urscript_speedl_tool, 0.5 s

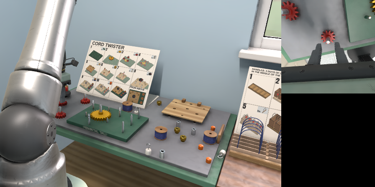R -329 440 987, 0 100 0, 81 0 -59, 30. Base. Camera 539, 2 38 93, 100 -5 0

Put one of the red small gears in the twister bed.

speedl(in_tool([-0.002, -0.002, 0.016, 0.00, 0.00, 0.00]), a=5)
rq_move(185)
set_base([0.000, 0.000, 0.000])
